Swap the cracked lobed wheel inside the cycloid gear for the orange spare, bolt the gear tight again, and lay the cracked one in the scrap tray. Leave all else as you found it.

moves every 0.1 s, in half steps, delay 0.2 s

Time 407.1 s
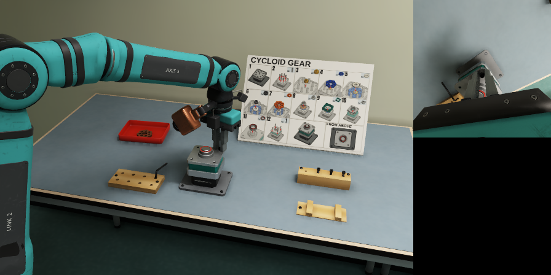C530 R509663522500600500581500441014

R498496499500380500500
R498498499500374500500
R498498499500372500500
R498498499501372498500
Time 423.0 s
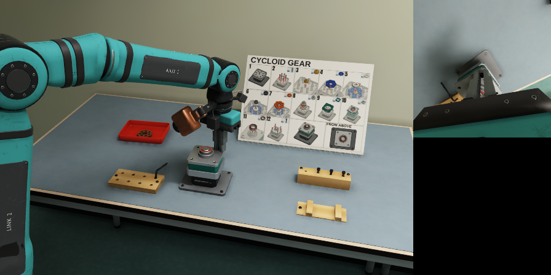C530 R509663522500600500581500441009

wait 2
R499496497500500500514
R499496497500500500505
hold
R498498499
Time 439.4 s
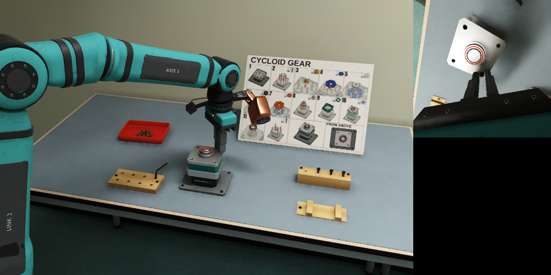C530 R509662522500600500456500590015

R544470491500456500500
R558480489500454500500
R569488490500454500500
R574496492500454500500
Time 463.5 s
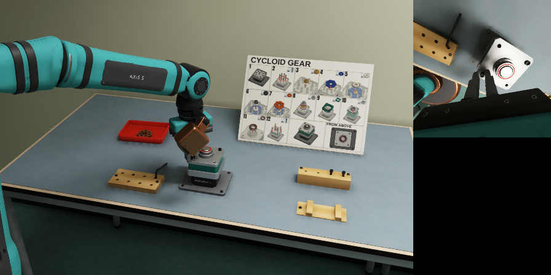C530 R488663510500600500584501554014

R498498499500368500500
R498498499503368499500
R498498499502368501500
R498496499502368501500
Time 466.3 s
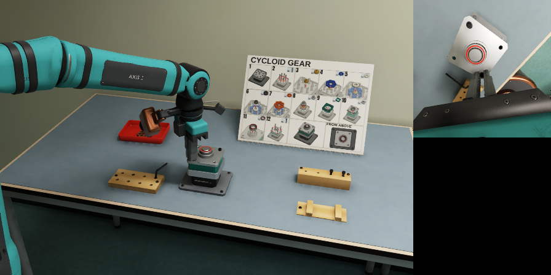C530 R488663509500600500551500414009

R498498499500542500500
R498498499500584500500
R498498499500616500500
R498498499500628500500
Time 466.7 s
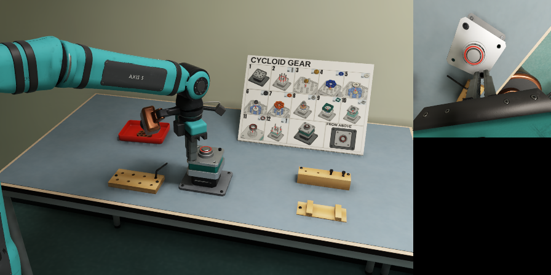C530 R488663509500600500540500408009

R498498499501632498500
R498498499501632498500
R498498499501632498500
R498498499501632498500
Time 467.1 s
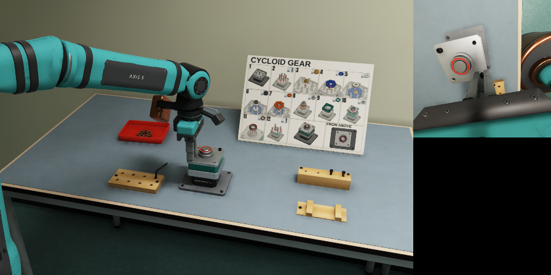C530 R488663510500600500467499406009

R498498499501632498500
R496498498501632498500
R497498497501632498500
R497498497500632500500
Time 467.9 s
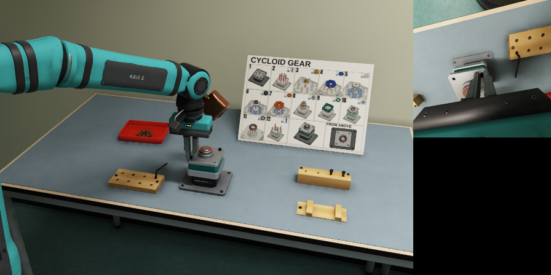C530 R488663510500600500405500532009

R497498497498632499500
R497498497498632499500
R497498497500632500500
R496498498499632502500
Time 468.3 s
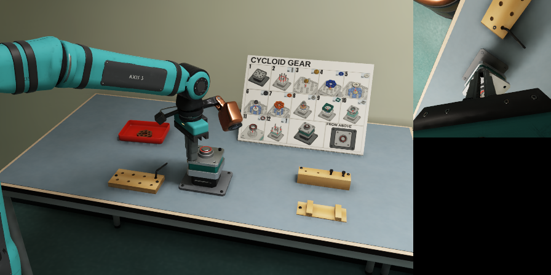C530 R488663510500600501455500589009

R496498498499632502500
R496498498499632502500
R496498498499632502500
R496498498499632502500
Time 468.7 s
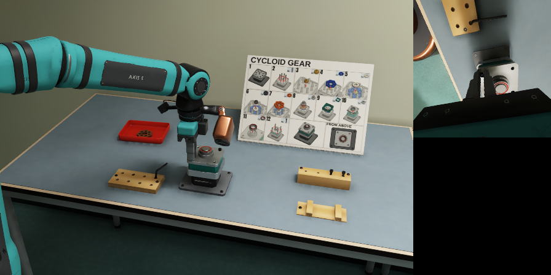C530 R488663510500600501531499595009

R496498498499632502500
R496498498499632502500
R498498499499632502500
R498498499499632502500
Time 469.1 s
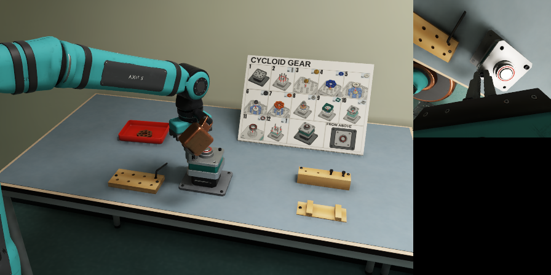C530 R488663510500600500589500546009

R498498499500632500500
R498498499500626500500
R498498499500590500500
hold
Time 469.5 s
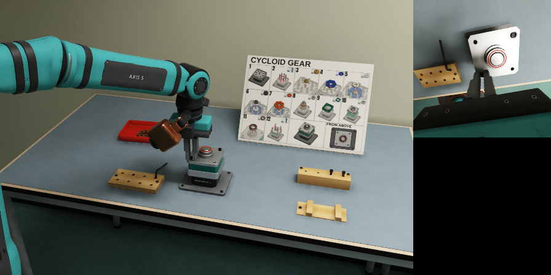C530 R488663509500600499596500470009

R498498499502516501500
hold
hold
hold
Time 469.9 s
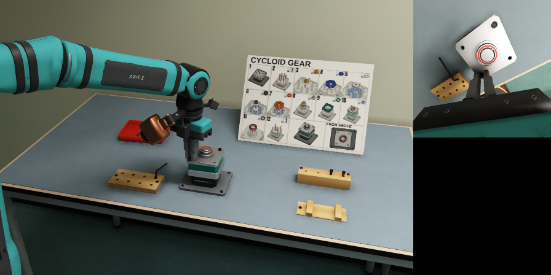C530 R488663509500600499583500443009

R498498499501500498514
R498498499501500498505
hold
hold
R499498497500478500500
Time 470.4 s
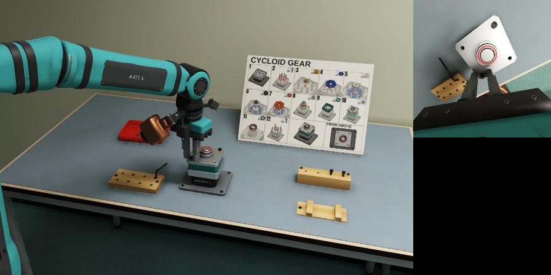C530 R488663510500600500582500443016

R499498497500438500500
R498498499500402500500
R498496499500382500500
R496496498500376500500
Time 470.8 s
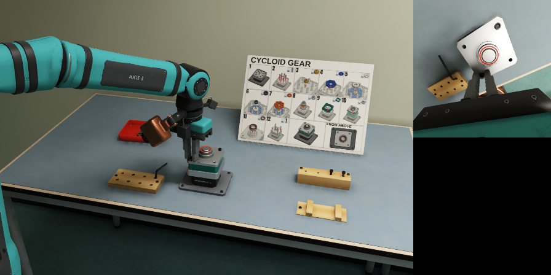C530 R488663509500600500589500454014

R496496498500374500500
R496498498500374500500
R498498499501374498500
R498498499501374498500
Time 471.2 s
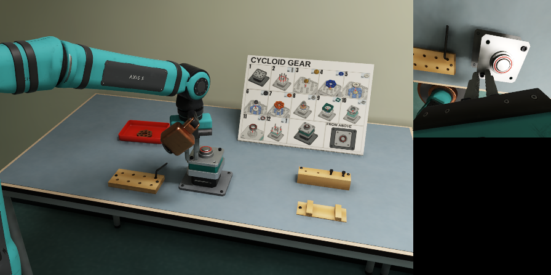C530 R488663510500600500597500523014

R498496499501374498500
R498496499500374500500
R498498499500374500500
R499498497501374498500
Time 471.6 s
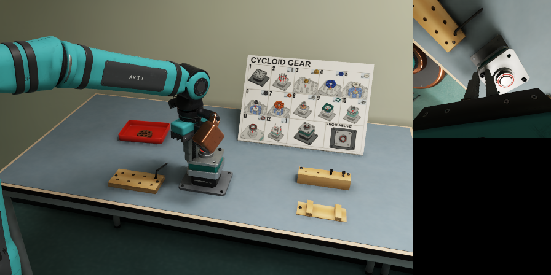C530 R488663510500600500556500583014

R499498497501374498500
R498496499501396498500
R498496499500436500500
hold
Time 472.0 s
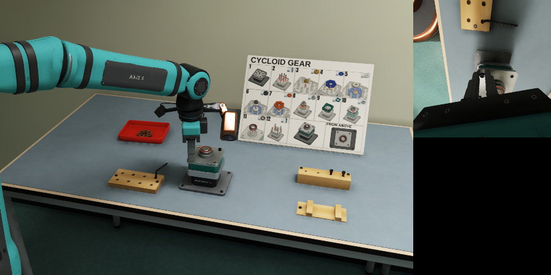C530 R488663510500600500485500599014

hold
hold
hold
R496498498500456500500
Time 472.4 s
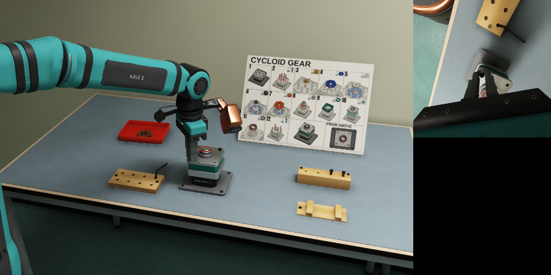C530 R488663510500600500458500591014

R496498498500410500500
R498498499502376501500
R498496499502364501500
R499496497502362501500
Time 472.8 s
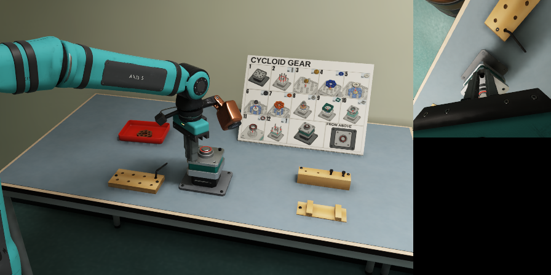C530 R488663510500600499433500574014

R498496499500362500500
R499496497500362500500
R498496499500362500500
R499496497502362501500
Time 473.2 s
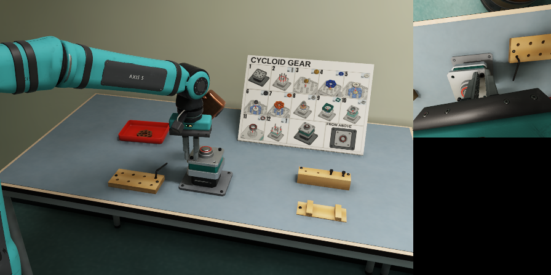C530 R488663510500600500400500503014

R499496497502362501500
R499498497502362501500
R498498499500364500500
R498498499500364500500
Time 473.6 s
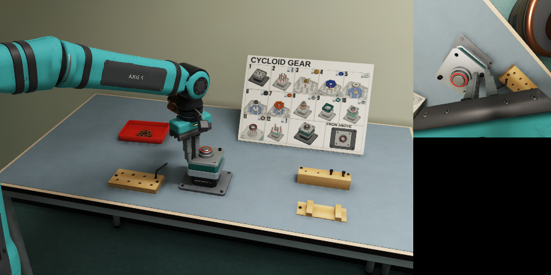C530 R488663509500600500429500429014

R498496499500362500500
R498496499500362500500
R498496499498370499500
R496498498498408499500
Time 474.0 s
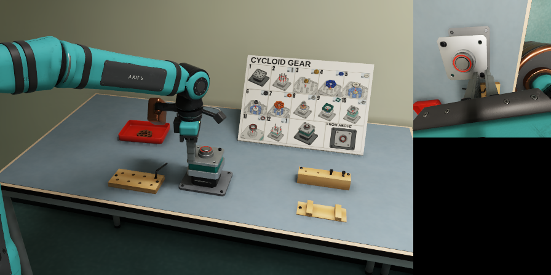C530 R488663509500600501503501400014

hold
R498498499499484502500
R498498499500496500486
hold
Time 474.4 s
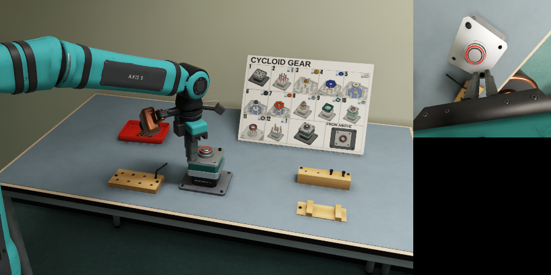C530 R488663509500600500550500414014

hold
hold
R498496499500508500500
R496496498500544500500
R496496498500584500500
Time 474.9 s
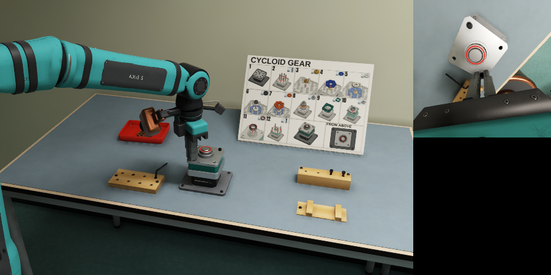C530 R488663510500600500551500414009

R496496498500616500500
R496498498500628500500
R496498498502632501500
R499498497502632501500
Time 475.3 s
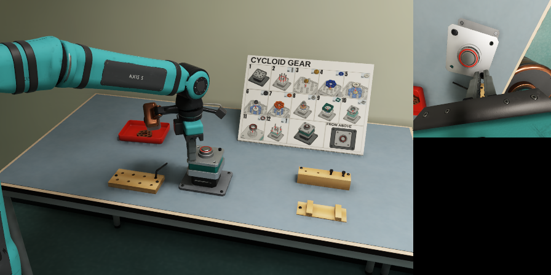C530 R488663509500600500515500401009

R498498499502632501500
R498498499500632500500
R499498497501634498500
R497498497501632498500
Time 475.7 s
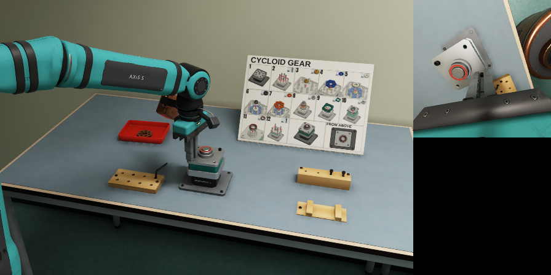C530 R488663510499600500442500419009

R499498497501632498500
R499498497498632499500
R499498497498632499500
R499498497498632499500
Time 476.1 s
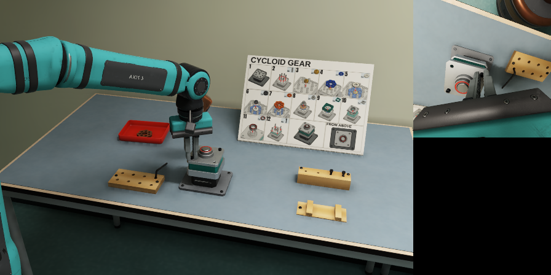C530 R488663510500600501401500484009

R498498499500632500500
R498498499500632500500
R496498498498632499500
R496498498498632499500
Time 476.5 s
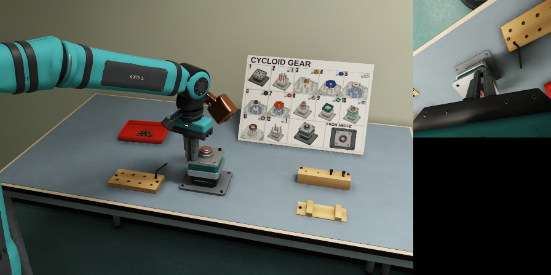C530 R488663510500600500418499558009

R496498498498632499500
R496498498498632499500
R497498497500632500500
R499498497500632500500
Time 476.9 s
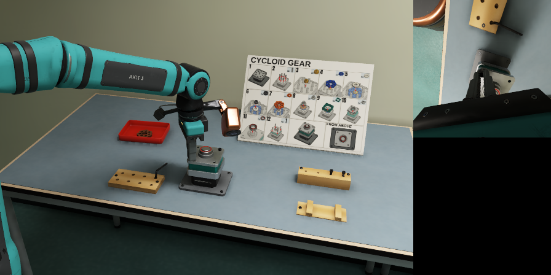C530 R488663510500600500483500598009

R499498497499632502500
R499498497499632502500
R498498499499632502500
R498498499500632500500
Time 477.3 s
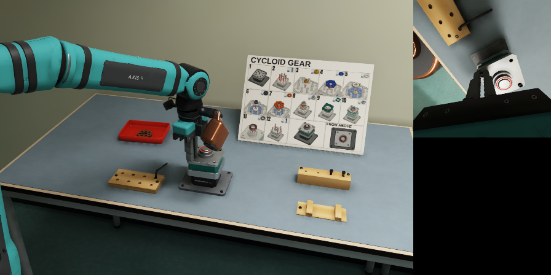C530 R488663510500600500557499582009

R498498499500632500500
R498498499500632500500
R498498499500632500500
R498498499500626500500
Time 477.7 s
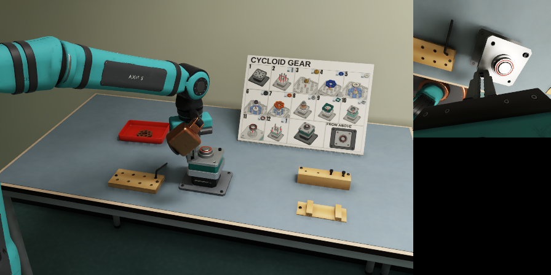C530 R488663510500600500598500519009

R498498499502590501500
R498496499502548501500
hold
hold
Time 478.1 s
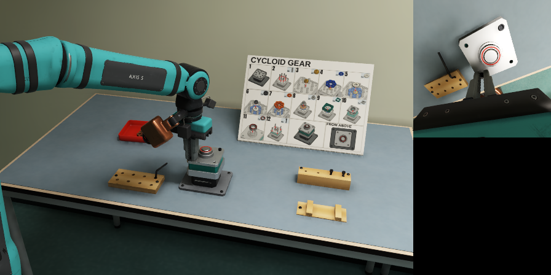C530 R488663510500600499586499449009

hold
hold
R498496499500500500514
R498496499500500500505
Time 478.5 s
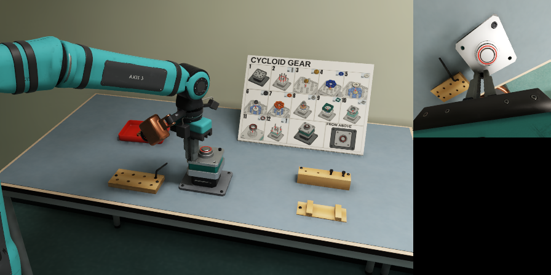C530 R488663510500600500582500443009

hold
hold
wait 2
R497498497500456500500
R497498497500414500500
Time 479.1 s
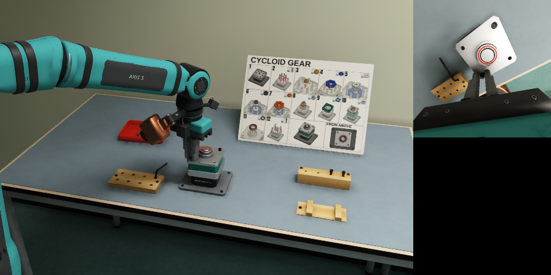C530 R488663510500600500582500443014

R496498498500380500500
R498498499500370500500
R498498499500368500500
R498498499501368498500
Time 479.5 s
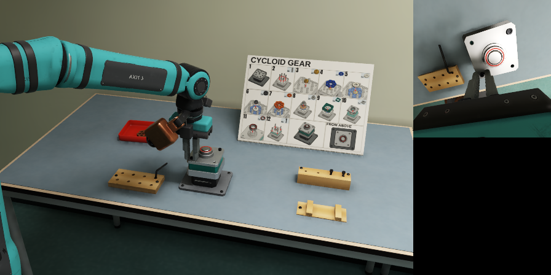C530 R488663509500600500598500479014

R498496499501368498500
R496496498501368498500
R499496497500368500500
R499498497500368500500
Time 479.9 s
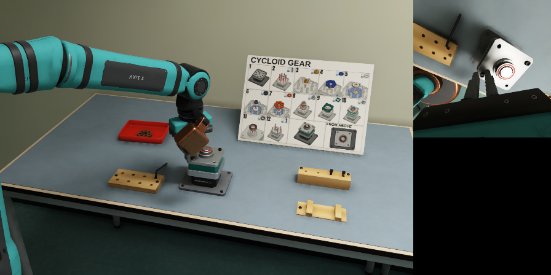C530 R488663510500600500585500553014

R499498497500368500500
R498498499501368498500
R496496498501368498500
R496496498503368499500
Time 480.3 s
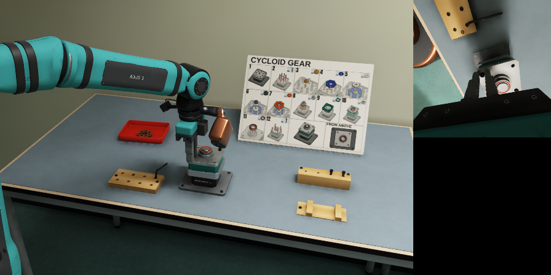C530 R488663510499600500523501597014

R496496498502368501500
R498498499500368500500
R498498499500368500500
R499498497500368500500
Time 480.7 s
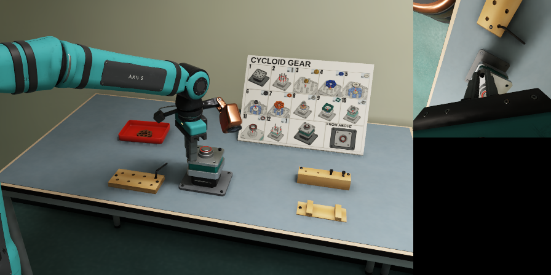C530 R488663510500600500447500585014

R499496497502368501500
R499496497502368501500
R498496499502368501500
R498496499500368500500
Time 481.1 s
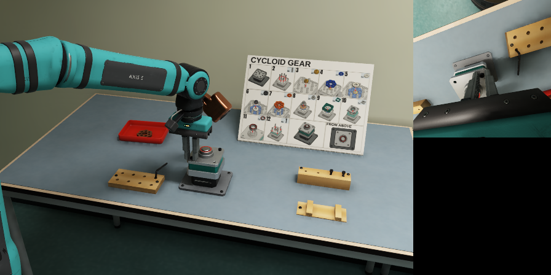C530 R488663509500600499403500524014

R498496499500368500500
R498498499500368500500
R498498499500368500500
R498498499500368500500
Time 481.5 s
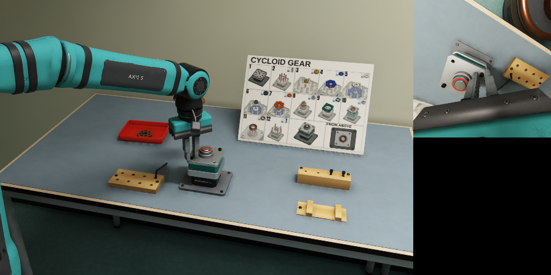C530 R488663509500600500414500448014

R498496499500368500500
R498498499499368502500
R498498499499368502500
R499498497499374502500
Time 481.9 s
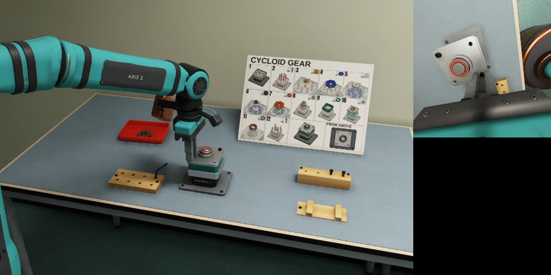C530 R488663509501600500475500403014

R499496497500410500500
hold
hold
R498498499500498500486
